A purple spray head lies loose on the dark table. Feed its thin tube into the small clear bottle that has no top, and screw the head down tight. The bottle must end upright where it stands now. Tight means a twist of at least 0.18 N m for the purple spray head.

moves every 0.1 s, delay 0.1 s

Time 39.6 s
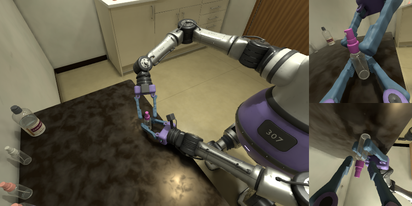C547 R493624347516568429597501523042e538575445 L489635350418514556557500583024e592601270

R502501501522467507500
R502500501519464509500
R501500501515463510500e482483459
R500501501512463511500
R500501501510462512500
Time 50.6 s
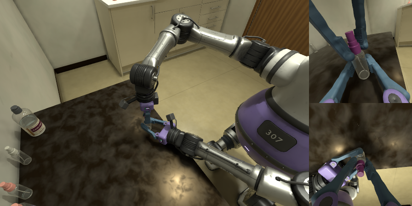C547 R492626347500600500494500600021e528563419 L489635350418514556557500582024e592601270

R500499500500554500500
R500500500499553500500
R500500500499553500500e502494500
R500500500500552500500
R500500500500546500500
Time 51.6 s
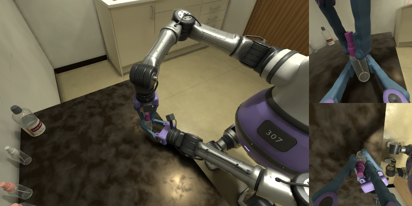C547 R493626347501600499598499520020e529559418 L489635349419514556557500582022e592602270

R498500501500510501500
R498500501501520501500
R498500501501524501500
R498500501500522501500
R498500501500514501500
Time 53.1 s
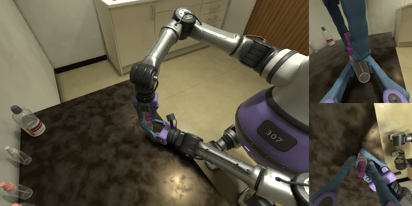C547 R492625348500600500600500507032e529558418 L489635350418514556557500582021e592601270

R500500500500447500500
R500500500500444500500
R500500500500444500500e499503500
R500500500500452500500
R500499500500464500500
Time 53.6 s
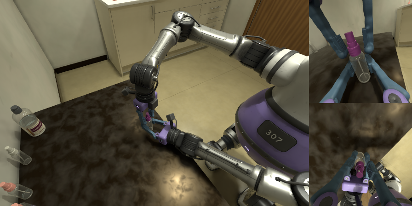C547 R492625347500600500549500587032e528560418 L489635350418514556557500582021e592601270

R500500500500480500500
R500500500500493500500
R500500500
hold
R500500500500500500468
hold
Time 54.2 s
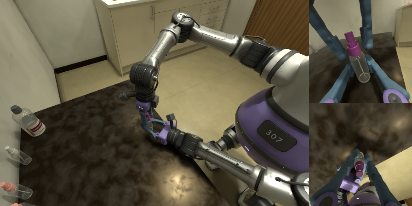C547 R492625347500600500532500595032e528561418 L489635350418514556557500582021e592601270

hold
hold
R500500501500502500500
R500500501500510500500
R500500501500519500500 L499500499
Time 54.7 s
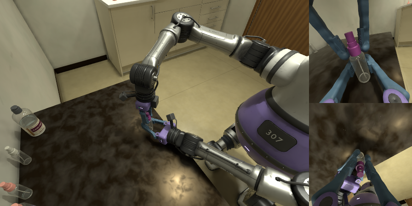C547 R492625347500600500538500593021e528561418 L489635350419514557557500582021e592601270

R500500500500528500500
R499500501500533500500
R499500501501531500500e501494498
R499500500500525500500
R500500499500514500500
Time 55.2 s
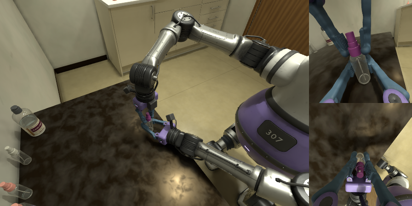C547 R492625348500600500578500562021e528559418 L489635349419514557557500582020e592602270

hold
hold
R499500499500511501500
R499500499500520501500
R500501499500523500500
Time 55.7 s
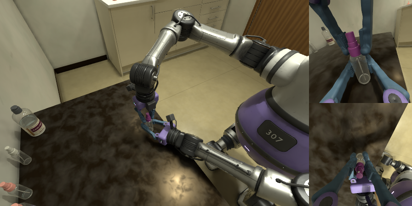C547 R492625348500600500586500550021e528559418 L489635349419514556557499582020e592602270

R500501498499522500500
R499500498499514500500
hold
hold
R499500499500511501500
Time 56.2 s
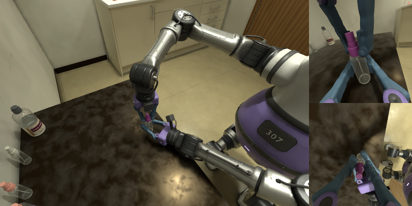C547 R492625348501600500596499528020e529559418 L488635349419514556557499582020e592602269

R499500499500520501500
R499501498500523501500
R498501498499522501500
R498501498499514501500
hold
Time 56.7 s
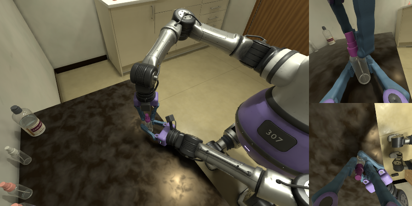C547 R493625348501600500600499495020e529558418 L488635348419514556557499582020e593602269

hold
R497501498500501501524
Re500496496
hold
hold
hold
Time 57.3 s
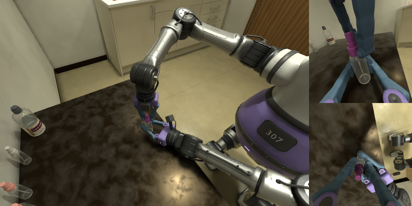C547 R493625348501600501600499494020e529557418 L488635348418514556557499582020e592602269

hold
R498501498
hold
R500500500500499500500
R501500500500489500500
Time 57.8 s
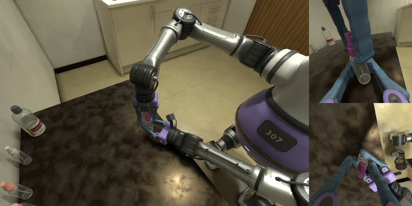C547 R492626347500600500600500494044e529557417 L489635350418514556557500582020e592601270

R501500499500477500500
R501499499500467500500
R501499499500459500500
R502500499500456500500
R502500499500457500500
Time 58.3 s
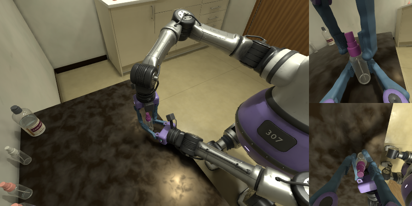C547 R493625347500600500588500548044e528560418 L489635350418514556557500582020e592601270

R501500500500463500500
R500499500500472500500e500499500
R501500500500485500500
R500500499500495500500
hold
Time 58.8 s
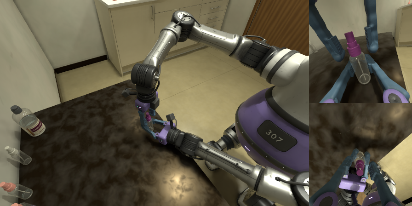C547 R493625347500600500554500584044e528560418 L489635350418514556557500582020e592601270

R500500500
hold
R500500499
R500501499500500500460
R500501499500500500460
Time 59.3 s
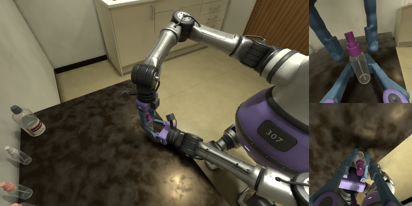C547 R493625347500600500553500585044e528560418 L489635350418514556557500582020e592601270

R500500500500500500460
hold
R500500500500500500471
hold
hold
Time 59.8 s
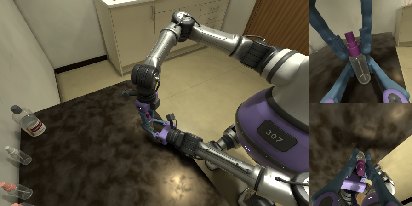C547 R493626347500600500553500585021e528560418 L489635350418514556557500582020e592601270

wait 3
R500500500500510500500
R500500500500520500500
R500500500500523500500
R500500500500522500500
R500500499500514500500
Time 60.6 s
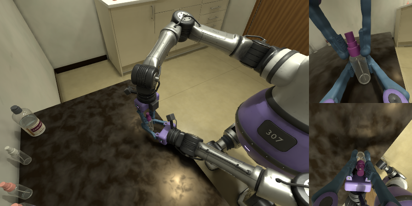C547 R493626347500600500576500565021e528560418 L489635350419514557557500582020e592602270

hold
hold
L499500500500499500540
hold
R500500500500501500500
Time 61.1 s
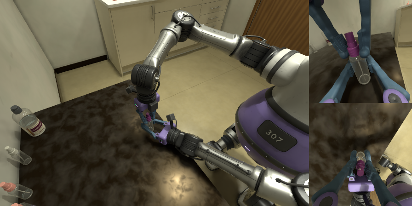C547 R493625346500600500579500562021e528560418 L489635350419514556557499582044e592602270

hold
L501500500
L506499496
R500499500 L512496490
R499496501 L522491482
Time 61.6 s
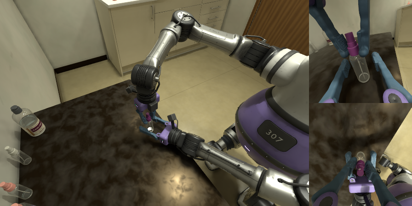C547 R493625346500600500579500562021e528560418 L492634348418514556556500583060e592598266

R498493504500499500500 L530487477
R493490511500496500500 L533484475e507468462
R487490520500493501500 L532483476e509468466
R480494531500490501500 L525486482e509478474
R475498539501488501500 L516491489
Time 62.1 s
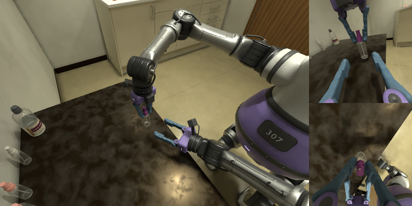C547 R487621355499600500572501569021e530559423 L508626336418514556556500583060e597583248

R473501543501487501500 L507495495
R473501543501486502500
R472500543501486502500
R472500544501486502500
R472501544501485501500
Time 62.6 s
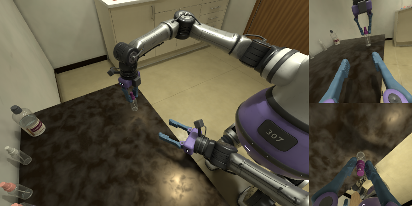C547 R471621378497600500552501586021e532564432 L510625335418514556556500583060e598582246

R473501543501486502500e501503504
R475502539501487502500e501502502
R478502534501488502500
R484506524501492501500
R491509514501496501500
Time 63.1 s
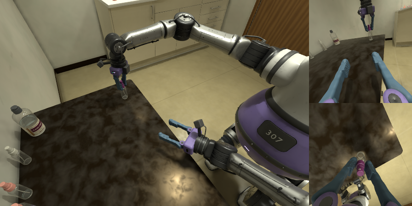C547 R458623397495600500531501595021e532566433 L510625335418514556557500582060e598582246

R496509506501498501500
R499506502
R500503500
hold
hold
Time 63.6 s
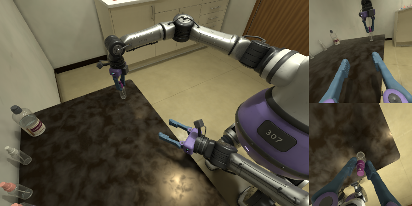C547 R457626399494600501530501596021e532567433 L510625335418514556557500582060e598582246

R500500500500500500533
hold
hold
hold
hold
hold
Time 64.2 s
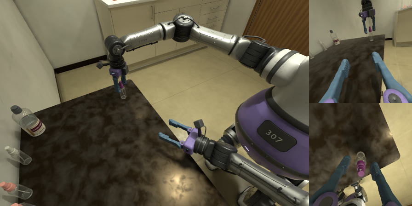C547 R457626399494600501530501596054e532567433 L510625335418514556557500582060e598582246

R500499500
R500493500
R501485499
R502472499
R503462499
R507456499
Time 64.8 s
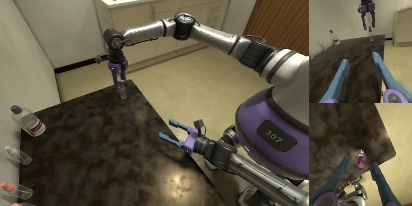C547 R458614398494600501530501596054e533563433 L510625335418514556557500582060e598582246

R512455499
R517459499
R520465499e510486509
R517475499
R511484499
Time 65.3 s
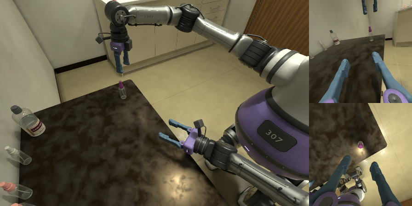C547 R466594398493600501529501596054e537556437 L510625335418514556557500582060e598582246

R505493500 L500501500
hold
hold
hold
hold
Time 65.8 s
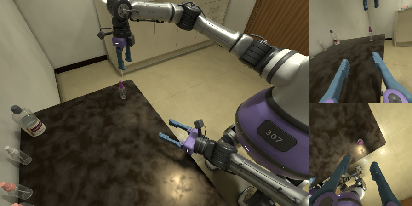C547 R467592398494600501530501596054e538556437 L510625335418514556557500582060e598582246

hold
hold
hold
hold
hold
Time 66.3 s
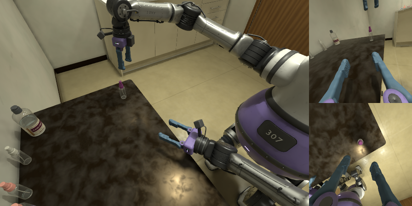C547 R467592398494600501530501596054e538556437 L510625335418514556557500582060e598582246

done
